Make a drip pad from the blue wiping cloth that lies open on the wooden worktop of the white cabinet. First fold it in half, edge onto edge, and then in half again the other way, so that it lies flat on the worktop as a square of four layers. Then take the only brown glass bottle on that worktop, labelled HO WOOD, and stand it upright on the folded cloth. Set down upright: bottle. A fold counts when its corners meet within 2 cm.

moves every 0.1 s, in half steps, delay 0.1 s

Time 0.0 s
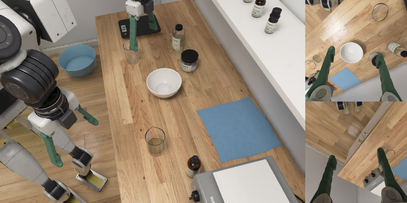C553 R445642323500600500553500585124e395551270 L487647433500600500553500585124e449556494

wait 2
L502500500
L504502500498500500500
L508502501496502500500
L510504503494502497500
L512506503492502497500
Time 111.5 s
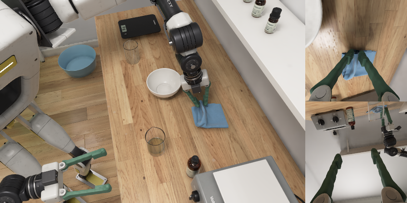C553 R463659311597502524476500597090e328694255 L543703394526596497597474503014e496597457

hold
hold
hold
hold
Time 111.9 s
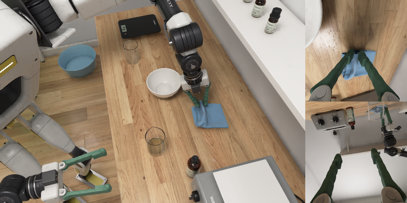C553 R463659311597502524476500597090e328694255 L543703394526596497597474503014e496597457

hold
L500500500500500500493
L500500500500500500493
L500500500500500500493
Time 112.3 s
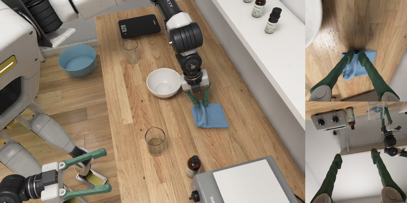C553 R463659311597502524476500597090e328694255 L543703394526596497597474503014e496597457

hold
L500500500500500500495
hold
hold
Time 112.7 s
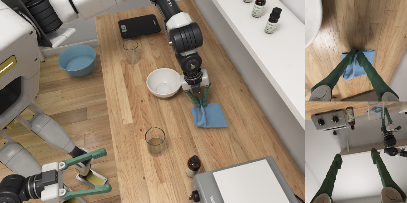C553 R463659311597502524476500597090e328694255 L543703394526596497597474503002e496597457

hold
hold
hold
hold
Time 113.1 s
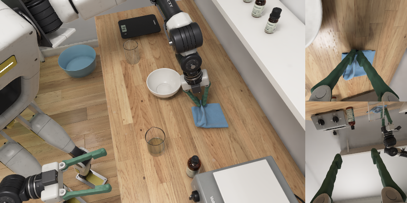C553 R463659311597502524476500597090e328694255 L543703394526596497597474503002e496597457

hold
hold
hold
hold
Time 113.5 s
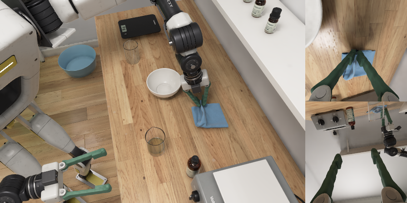C553 R463659311597502524476500597090e328694255 L543703394526596497597474503002e496597457

hold
hold
hold
hold
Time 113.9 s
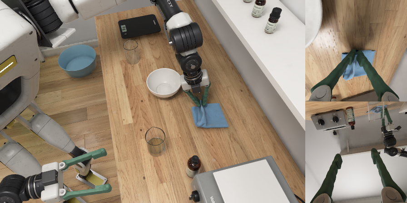C553 R463659311597502524476500597090e328694255 L543703394526596497597474503002e496597457

hold
hold
hold
hold
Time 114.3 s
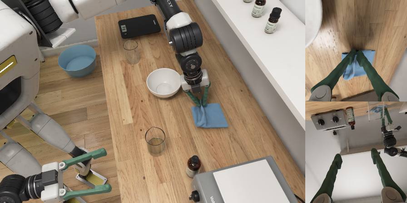C553 R463659311597502524476500597090e328694255 L543703394526596497597474503002e496597457

hold
hold
hold
hold
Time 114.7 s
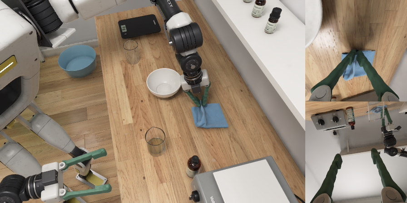C553 R463659311597502524476500597090e328694255 L543703394526596497597474503002e496597457

hold
hold
hold
hold
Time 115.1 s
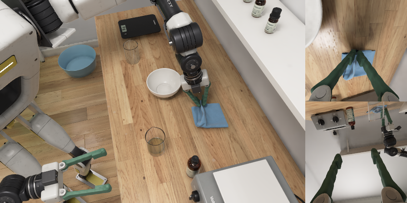C553 R463659311597502524476500597090e328694255 L543703394526596497597474503002e496597457

hold
hold
hold
hold
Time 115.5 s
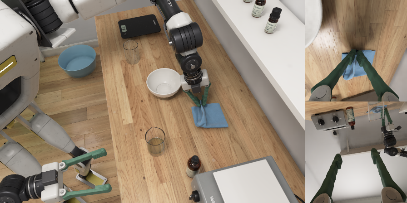C553 R463659311597502524476500597090e328694255 L543703394526596497597474503002e496597457

hold
hold
hold
hold
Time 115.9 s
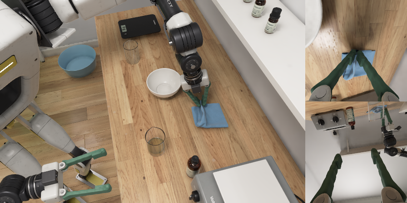C553 R463659311597502524476500597090e328694255 L543703394526596497597474503002e496597457

hold
hold
hold
hold
